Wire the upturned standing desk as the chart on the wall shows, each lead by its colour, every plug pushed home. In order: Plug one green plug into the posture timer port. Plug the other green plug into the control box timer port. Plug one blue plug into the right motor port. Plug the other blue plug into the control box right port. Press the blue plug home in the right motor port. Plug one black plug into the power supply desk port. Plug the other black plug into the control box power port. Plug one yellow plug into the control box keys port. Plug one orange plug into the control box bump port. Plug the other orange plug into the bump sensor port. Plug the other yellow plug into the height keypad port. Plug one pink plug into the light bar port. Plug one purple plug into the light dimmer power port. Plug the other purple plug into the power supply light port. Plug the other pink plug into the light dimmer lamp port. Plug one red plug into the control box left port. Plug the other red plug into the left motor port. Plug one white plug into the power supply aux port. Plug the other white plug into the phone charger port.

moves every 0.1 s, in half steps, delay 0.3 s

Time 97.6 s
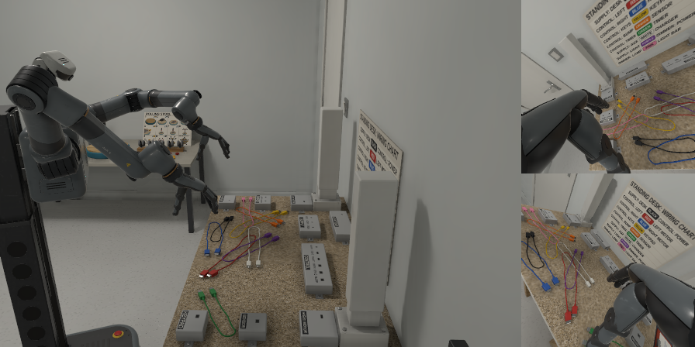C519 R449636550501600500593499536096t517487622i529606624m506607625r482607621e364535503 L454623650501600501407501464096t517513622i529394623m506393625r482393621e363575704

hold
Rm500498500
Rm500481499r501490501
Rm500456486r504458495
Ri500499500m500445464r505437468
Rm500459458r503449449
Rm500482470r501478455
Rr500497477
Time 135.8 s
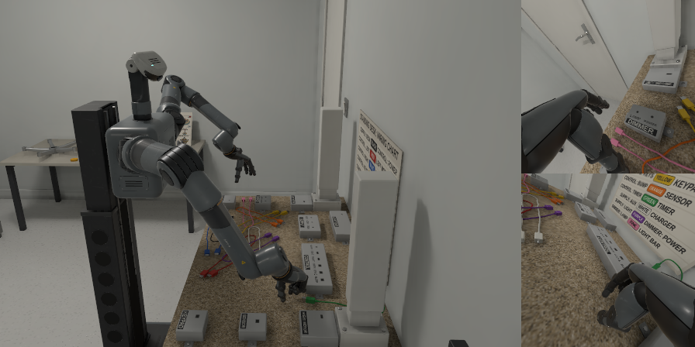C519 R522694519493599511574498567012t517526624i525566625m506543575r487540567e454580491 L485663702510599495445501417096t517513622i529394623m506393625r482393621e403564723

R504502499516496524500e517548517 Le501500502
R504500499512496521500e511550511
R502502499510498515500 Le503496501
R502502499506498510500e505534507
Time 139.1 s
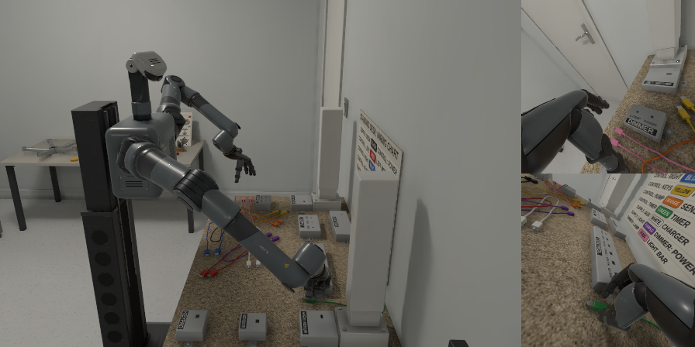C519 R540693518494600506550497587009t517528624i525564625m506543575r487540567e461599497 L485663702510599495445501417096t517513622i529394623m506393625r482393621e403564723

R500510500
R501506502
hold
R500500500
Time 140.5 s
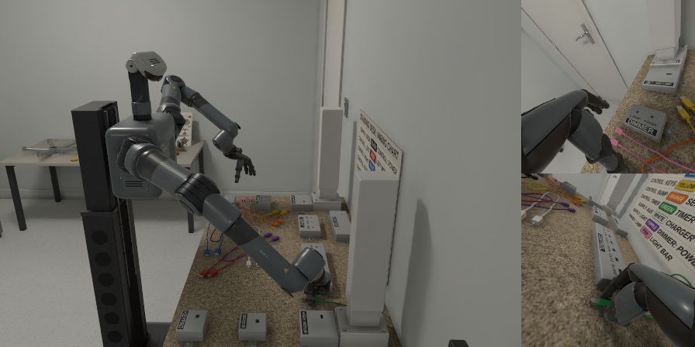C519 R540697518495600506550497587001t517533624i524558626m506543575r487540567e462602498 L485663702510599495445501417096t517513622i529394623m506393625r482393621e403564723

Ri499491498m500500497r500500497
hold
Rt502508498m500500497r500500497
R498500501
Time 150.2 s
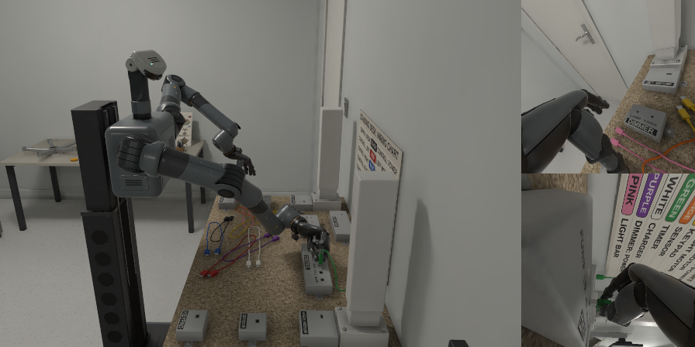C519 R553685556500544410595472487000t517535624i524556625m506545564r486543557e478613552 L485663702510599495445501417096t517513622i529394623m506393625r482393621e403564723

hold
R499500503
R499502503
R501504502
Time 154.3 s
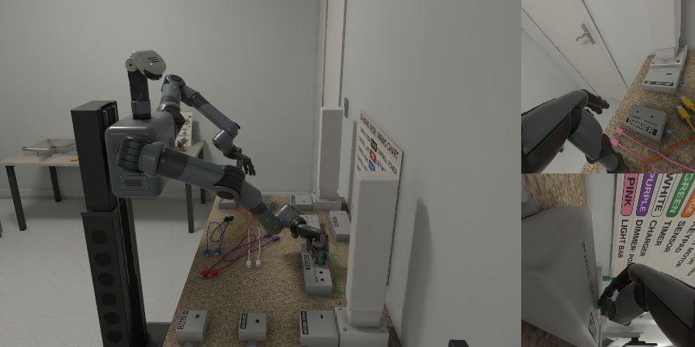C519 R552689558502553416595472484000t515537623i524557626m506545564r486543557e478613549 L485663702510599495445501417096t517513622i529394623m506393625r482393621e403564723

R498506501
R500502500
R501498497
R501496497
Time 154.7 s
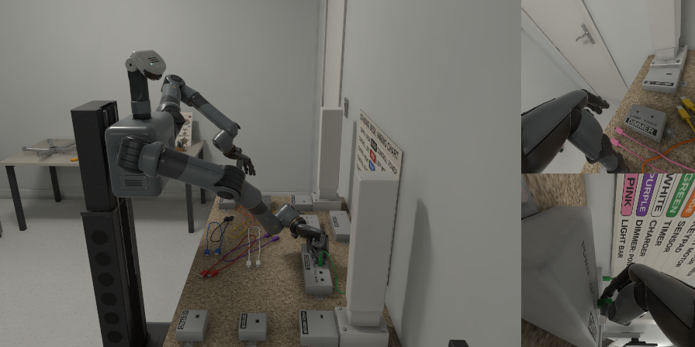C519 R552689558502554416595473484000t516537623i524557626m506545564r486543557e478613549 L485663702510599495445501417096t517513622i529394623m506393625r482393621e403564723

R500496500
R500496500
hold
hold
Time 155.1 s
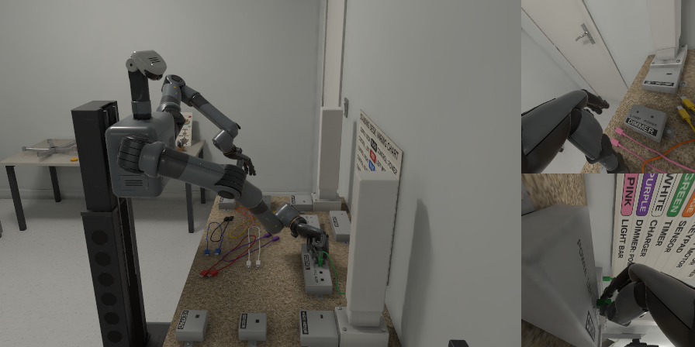C519 R552688558501554416595474485000t517536624i524556626m506545564r486543557e478612548 L485663702510599495445501417096t517513622i529394623m506393625r482393621e403564723

R501500502t506519493i498479490
R501502502t499500500i500499500
Rt500499500i500501500
Rt501499500i500502500
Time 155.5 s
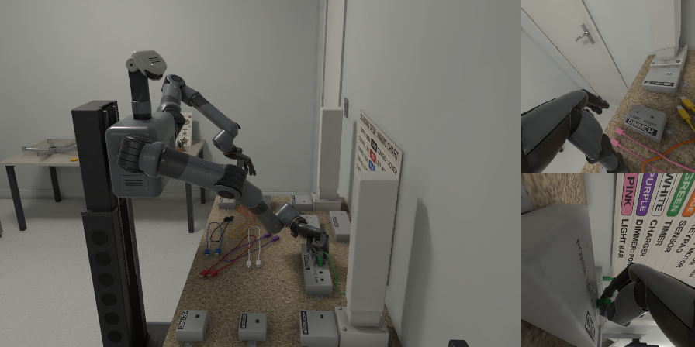C519 R552688558501554416595474485000t517536624i524556626m506545564r486543557e478612548 L485663702510599495445501417096t517513622i529394623m506393625r482393621e403564723

Rt501499499i500502499
Rt501499500i500502500
Rt501494499i501508499m500499504r500498504
Rt501494500i501506500m500498507r500498506
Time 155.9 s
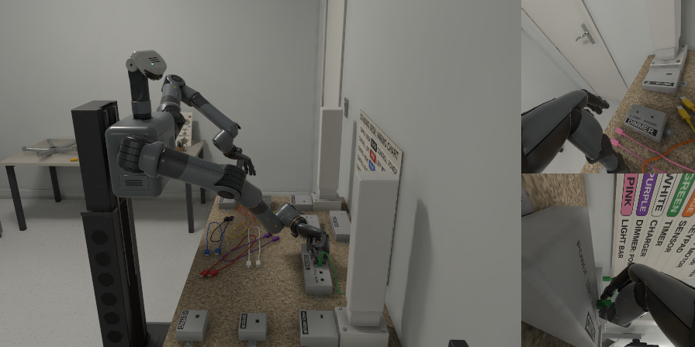C519 R552688558501554416595474484003t516533624i525559626m506545564r486543557e478612548 L485663702510599495445501417096t517513622i529394623m506393625r482393621e403564723

Rt500496500m500498507r500498507
R500498504t500498500i500502500m500500506r500499505
R498490518t500498500i500502500m500501504r500499504
R495480532m500501503
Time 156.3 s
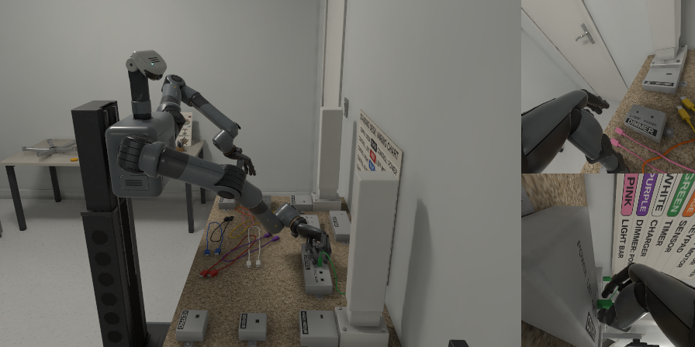C519 R552688558501554416595474484009t517528623i525564625m506544567r487541560e478612548 L485663702510599495445501417096t517513622i529394623m506393625r482393621e403564723

R489466543502496499500t500499500
R482458543504490500500
R479464529511480500500
R479472517515474501500e511444444
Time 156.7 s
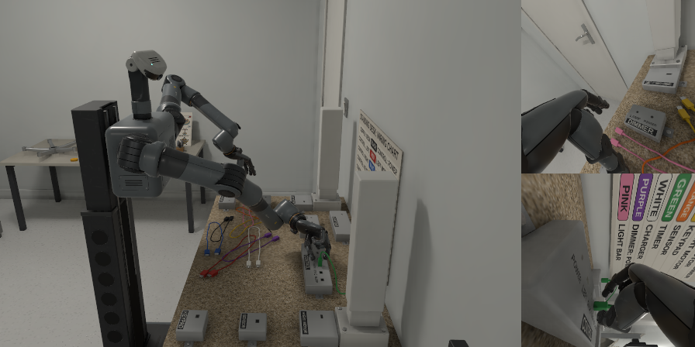C519 R552686562501555416595474485013t517526624i525567625m506544574r487540566e478612550 L485663702510599495445501417096t517513622i529394623m506393625r482393621e403564723

R478478509518470502500
R479480506517470504500
R479482506517470506500
R479486506517470506500
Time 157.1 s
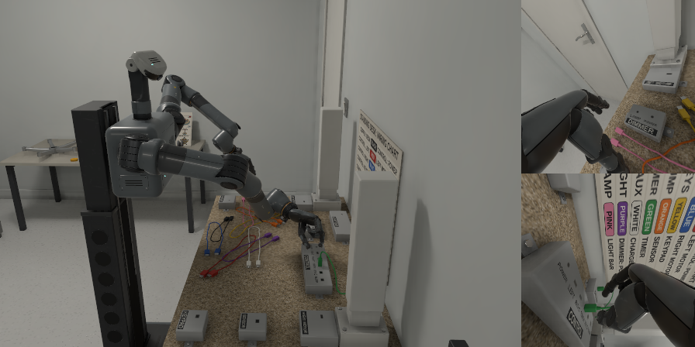C519 R548678569515562423597474498013t517526623i525567625m506544574r487540566e480602543 L485663702510599495445501417096t517513622i529394623m506393625r482393621e403564723

R480488503516470507500
R482488503516470507500e485462446
R482488503516470509500
R482488503516470509500
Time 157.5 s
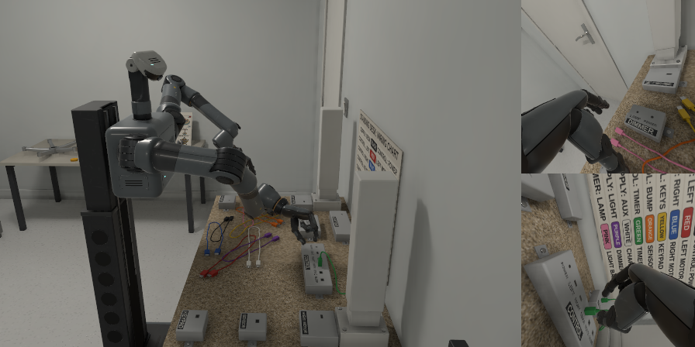C519 R543675571528571436596477517013t517526623i525567625m506544574r487540566e479593529 L485663702510599495445501417096t517513622i529394623m506393625r482393621e403564723

R482488503514470509500
R482492503513470512500
R482492503513470512500e473474452
R482492503513470512500
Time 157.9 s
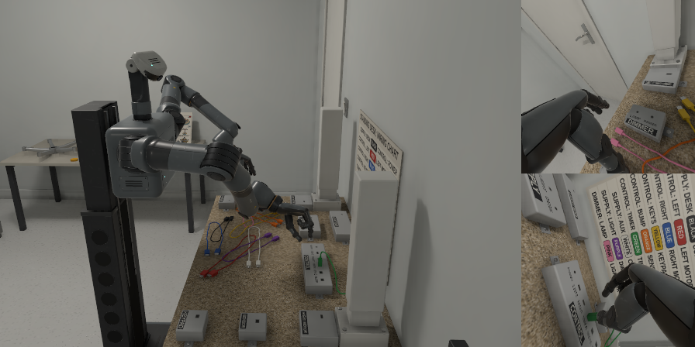C519 R540673573536579450592479534013t517526623i525567625m506544574r487540566e475586517 L485663702510599495445501417096t517513622i529394623m506393625r482393621e403564723

R481490501513468512500
R481492501512468515500
R483490500510470515500
R483490500510470515500
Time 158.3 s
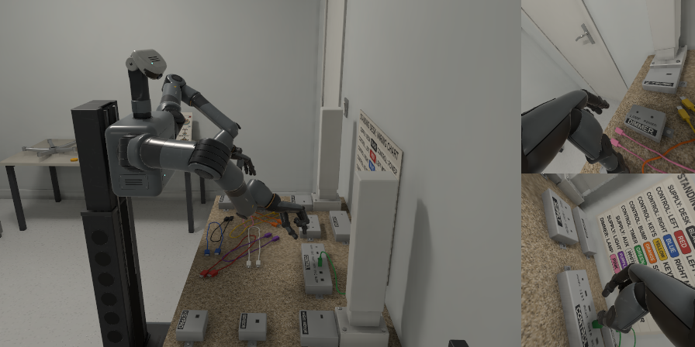C519 R536671574539586467584482552013t517526623i525567625m506544574r487540566e469581507 L485663702510599495445501417096t517513622i529394623m506393625r482393621e403563723

R484492502510470515500
R482494503508470516500
R482494503506470517500
R482494505507470519500
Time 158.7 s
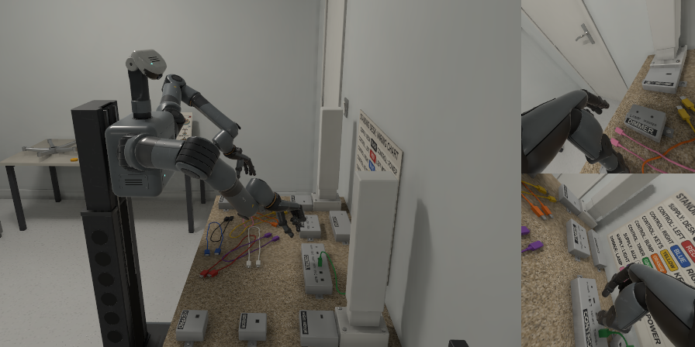C519 R531669575535593484569486571013t517526623i525567625m506544574r487540566e463578499 L485663702510599495445501417096t517513622i529394623m506393625r482393621e403563723

R485494506507470519500
R482494505505470518500
R482494505503470518500
R481496505503470518500
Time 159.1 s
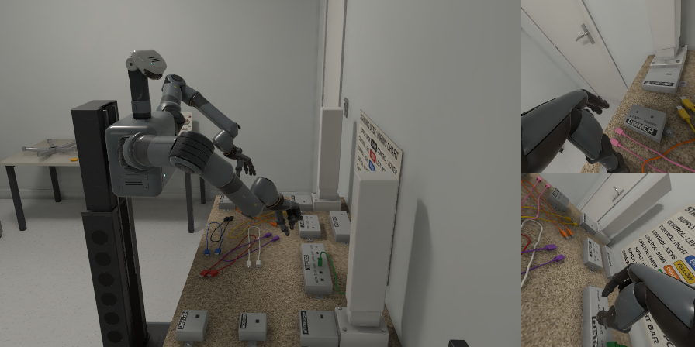C519 R526667576525597496553490584013t517526623i525567625m506544574r487540566e460574497 L485663702510599495445501417096t517513622i529394623m506393625r482393621e403563723

R481496505503470518500
R481496507501470519500e516476537
R479496508498470518500
R478496509498470518500e517492534
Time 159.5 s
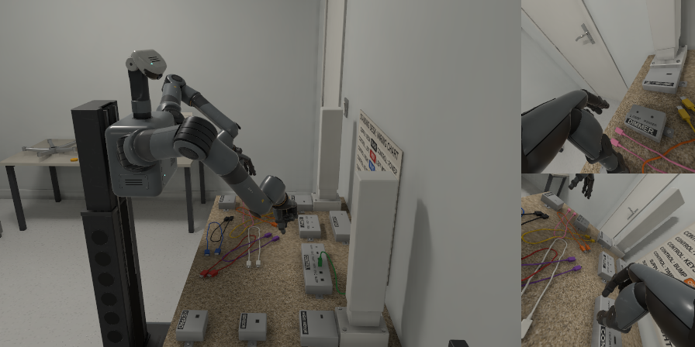C519 R521666577512599503534493594013t517526623i525567625m506544574r487540566e462566502 L485663702510599495445501417096t517513622i529394623m506393625r482393621e403563723

R478496510498470518500e520500529
R478500509496470519500e521508526
R478500509496470519500e521512526
R475500507494470517500e518516525
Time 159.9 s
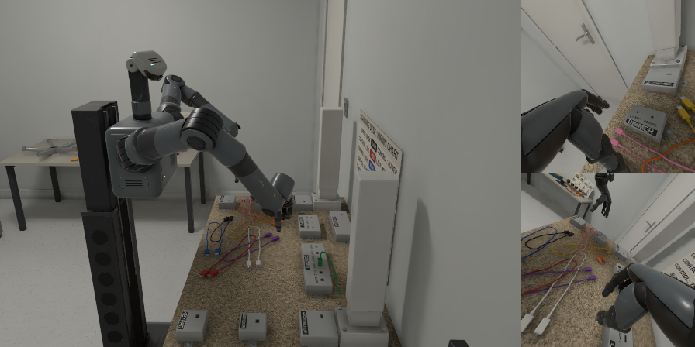C519 R516665579498600504513496599013t517526623i525567625m506544574r487540566e465562509 L485663702510599495445501417096t517513622i529394623m506393625r482393621e403564723

R476498509494470517500
R474500510494470517500e521520526
R474502510493468516500e519524523
R472502511492468514500e518524523
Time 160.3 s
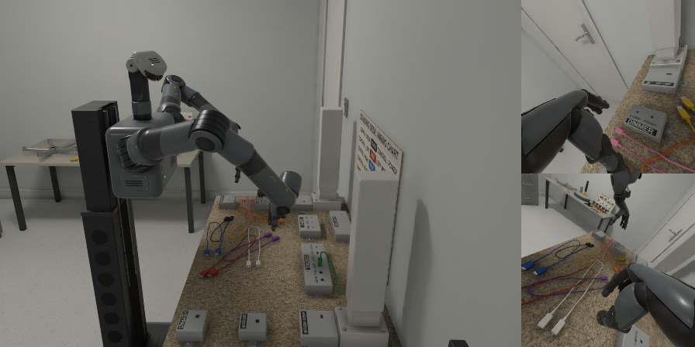C519 R511665580485599499490500600013t517526623i525567625m506544574r487540566e469564515 L485663702510599495445501417096t517513622i529394623m506393625r482393621e403564723

R470502512492470514500e516522526
R470502512491470514500e517522528
R471502513490470513500e517524528
R471502513489470511500e515524528
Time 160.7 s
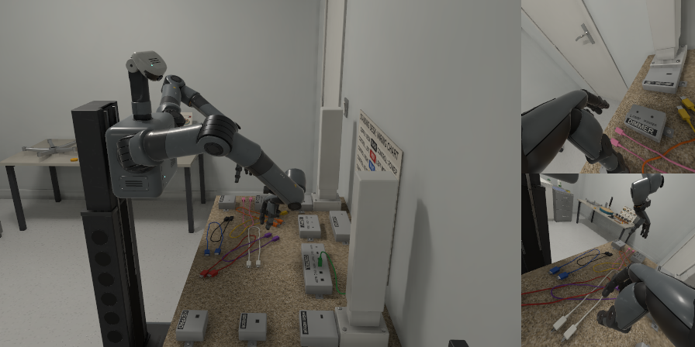C519 R505665582476596489467502594013t517526623i525567625m506544574r487540566e473569520 L485663702510599495445501417096t517513622i529394623m506393625r482393621e403564723

R468504512491470510500
R468506512491470510500
R466508511490470508500
R464508512490472508500
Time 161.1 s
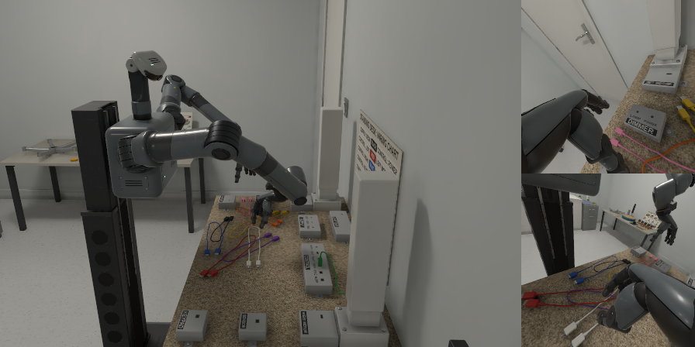C519 R498665584471593476447505584013t517526623i525567625m506544574r487540566e477574526 L485663702510599495445501417096t517513622i529394623m506393625r482393621e403564723

R461508511490472508500
R459508511491470505500
R457510510491470504500
R455512511493470503500
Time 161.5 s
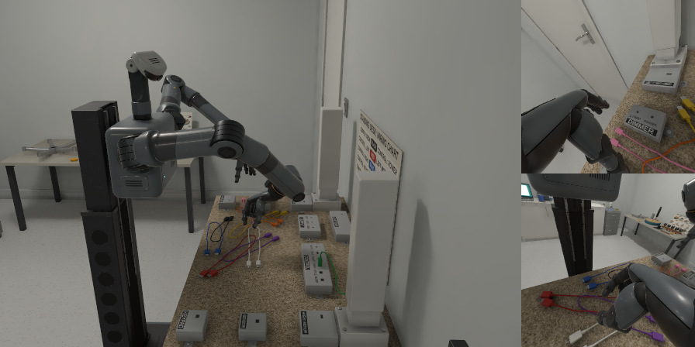C519 R491667586472589464429506570013t517526623i525567625m506544574r487540566e479575534 L485663702510599495445501417096t517513622i529394623m506393625r482393621e403564723

R455514511495472504500
R451518512496472501500
R447524514498470501500
R441534514500472500500
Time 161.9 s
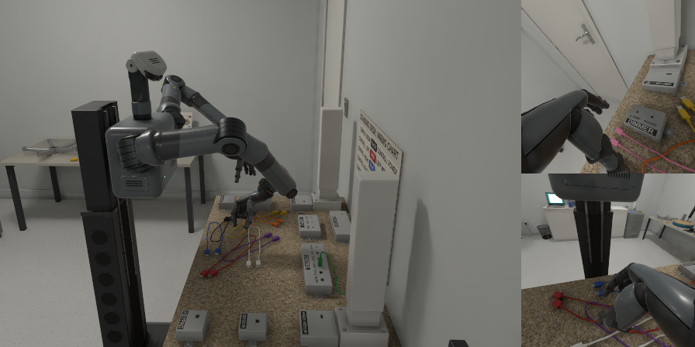C519 R483669588478586454417508555013t517526623i525567625m506544574r487540566e480575542 L485663702510599495445501417096t517513622i529394623m506393625r482393621e403564723

R435546514500480500500
R437558514500486500500
R450564511
R468562506
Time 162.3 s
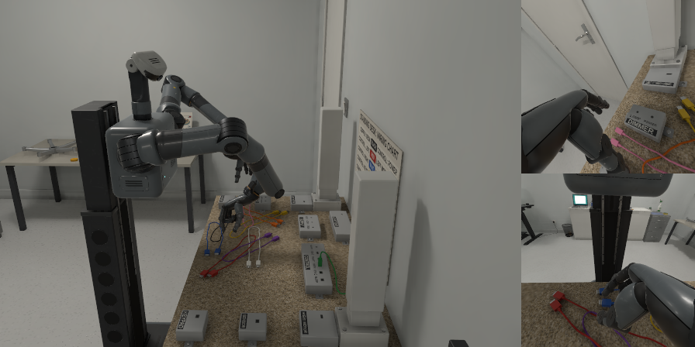C519 R471675591489585448406508534013t517526623i525567625m506544574r487540566e481577550 L485663702510599495445501417096t517513622i529394623m506393625r482393621e403564723

R484552504
R492536501
hold
hold
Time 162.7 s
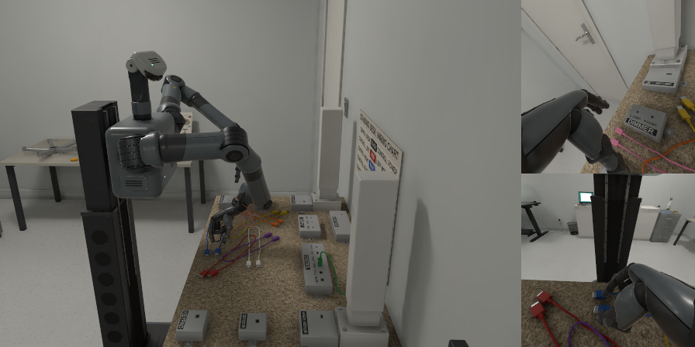C519 R462688593491585447405508529013t517526623i525567625m506544574r487540566e481585555 L485663702510599495445501417096t517513622i529394623m506393625r482393621e403564723

R500500500
R500500500
R500502500
R502504499
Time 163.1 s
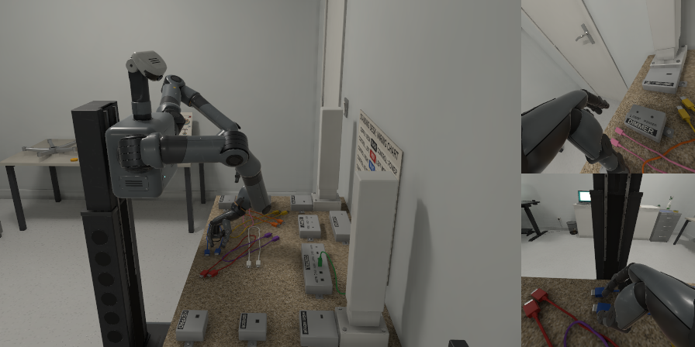C519 R461692593491585448405508530013t517526623i525567625m506544574r487540566e481588556 L485663702510599495445501417096t517513622i529394623m506393625r482393621e403564723

R502508499
R502512499
R503516501
R503516501
R502516499e500520494
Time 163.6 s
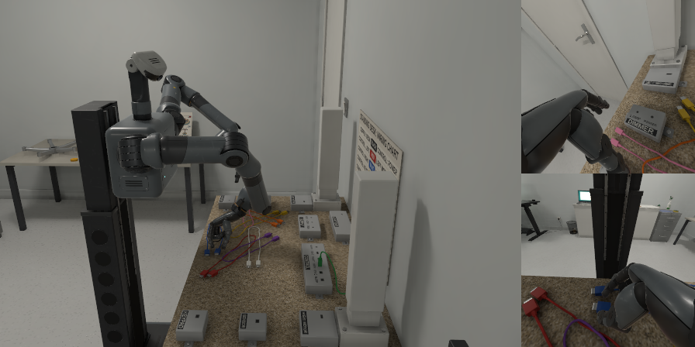C519 R462693593491585448405508530013t517526623i525567625m506544574r487540566e481589557 L485663702510599495445501417096t517513622i529394623m506393625r482393621e403564723

R502514499
R500510500e500518494
hold
hold
